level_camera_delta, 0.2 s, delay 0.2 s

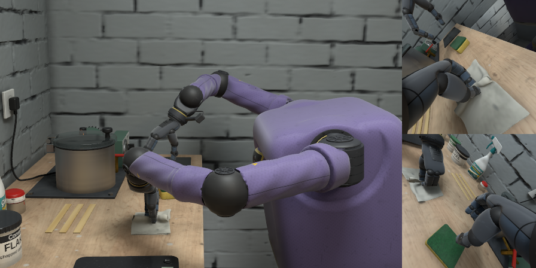R -109 394 1444, -1 100 0, -91 -1 -43, 50, tips 16 8 106, 26 73 107, 7 73 107. L -126 498 1241, 0 100 0, -2 0 -100, 2, tips 27 -31 106, 26 -49 107, 7 -49 107. Camera 517, 0 22 98, 100 -1 0

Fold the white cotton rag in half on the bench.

R500500500500500500501t500500500i500500500m500500500 L499447482495500500498t500496499i500503499m500503499
